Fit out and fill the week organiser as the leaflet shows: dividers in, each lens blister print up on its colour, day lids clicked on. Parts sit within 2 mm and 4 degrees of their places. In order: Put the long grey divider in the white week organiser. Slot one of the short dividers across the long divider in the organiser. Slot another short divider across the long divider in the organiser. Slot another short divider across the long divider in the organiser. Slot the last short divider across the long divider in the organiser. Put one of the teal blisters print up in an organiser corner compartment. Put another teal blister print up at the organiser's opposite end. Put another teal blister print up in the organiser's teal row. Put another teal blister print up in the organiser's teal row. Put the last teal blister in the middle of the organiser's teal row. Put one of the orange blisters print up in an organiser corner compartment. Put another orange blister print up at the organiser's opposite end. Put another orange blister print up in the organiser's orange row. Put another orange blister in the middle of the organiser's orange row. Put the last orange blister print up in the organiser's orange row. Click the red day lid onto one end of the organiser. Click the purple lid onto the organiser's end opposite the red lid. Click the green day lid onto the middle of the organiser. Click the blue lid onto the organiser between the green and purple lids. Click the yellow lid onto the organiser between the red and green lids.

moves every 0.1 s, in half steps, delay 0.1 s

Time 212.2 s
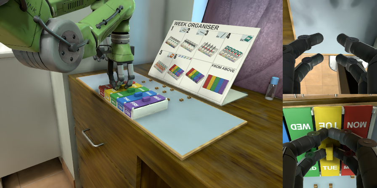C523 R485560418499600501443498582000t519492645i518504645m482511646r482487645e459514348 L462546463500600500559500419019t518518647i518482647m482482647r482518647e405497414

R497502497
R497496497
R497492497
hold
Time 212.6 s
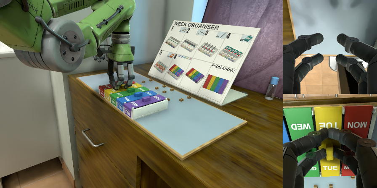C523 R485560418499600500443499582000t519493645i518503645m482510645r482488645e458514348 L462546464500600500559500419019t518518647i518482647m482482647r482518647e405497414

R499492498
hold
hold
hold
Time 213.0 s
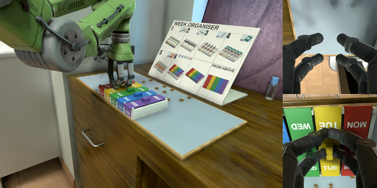C523 R485559418498600500443499582000t519493645i518503645m482510646r482488646e458514348 L462546464500600500559500419019t518518647i518482647m482482647r482518647e405497414

R499498498i500478487m500477488r500524488
R499500498t500508495i500488492m500484492r500516492
R499500498t500496499i500504499m500498498r500503498
Rt500488501i500515501m500507501r500495501
R500498497t500488502i500515502m500508501r500494501
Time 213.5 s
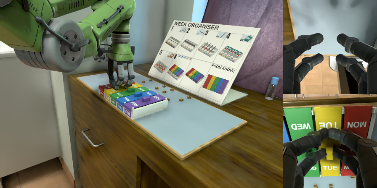C523 R485560418498600501443499582000t519492645i518504645m482511646r482487646e458514348 L462546464500600500559500419019t518518647i518482647m482482647r482518647e405497414

Rm500508501r500494501
Rm500503501r500497501
Rt500500499r500499500
Rt500501500m500499500
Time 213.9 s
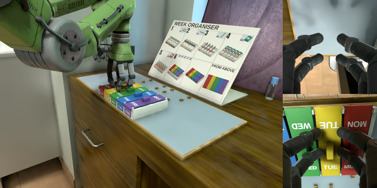C523 R485559418499600501443499582022t519481646i518519647m482519647r482481647e458514348 L462546464500600500559500419019t518518647i518482647m482482647r482518647e405497414

Ri500499500
hold
R499500496t500501500
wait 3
R499470496t500494500i500506500m500506499r500495500
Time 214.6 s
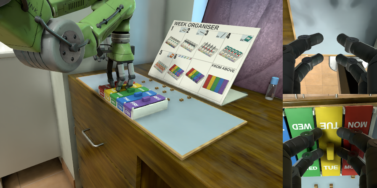C523 R485559418499600501443499582020t519482647i518518646m482518647r482482646e458514348 L462546464500600500559500419019t518518647i518482647m482482647r482518647e405497414

R501438489t500489500i500511500m500513499r500489500
R511420461t500489500i500511500m500512500r500489500
R521422426499500498500m500507500
R527428400
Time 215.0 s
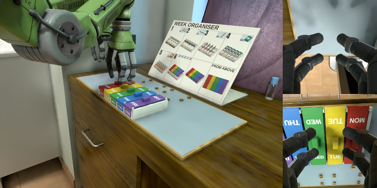C523 R487548413499600501443498582041t519471647i518528647m482529646r482472647e458510346 L462546464500600499559499419019t518518647i518482647m482482647r482518647e405497414

R529438393499500498500
R526452404
R521462424
R513478457496500498500
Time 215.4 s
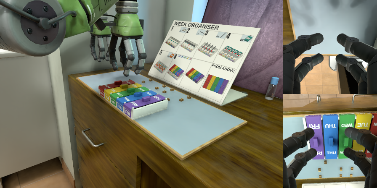C523 R493535392500600502443498582044t519470647i518530647m482531646r482470647e454501331 L462546464500600500559500419019t518518647i518482647m482482647r482518647e405497414

R504492483
hold
hold
hold
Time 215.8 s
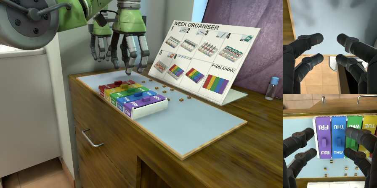C523 R493535390500600500443500582044t519470647i518530647m482531646r482470647e454500330 L462546464500600500559500419019t518518647i518482647m482482647r482518647e405497414

hold
hold
hold
hold
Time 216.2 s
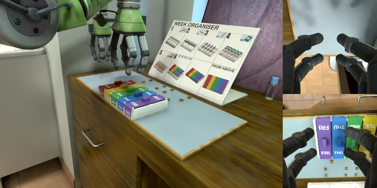C523 R493535390500600500443500582044t519470647i518530647m482531646r482470647e454500330 L462546464500600500559500419019t518518647i518482647m482482647r482518647e405497414

hold
hold
hold
hold
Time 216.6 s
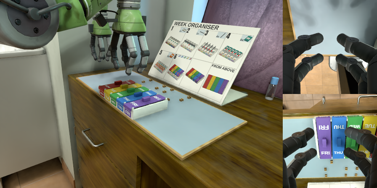C523 R493535390500600500443500582044t519470647i518530647m482531646r482470647e454500330 L462546464500600500559500419019t518518647i518482647m482482647r482518647e405497414

done
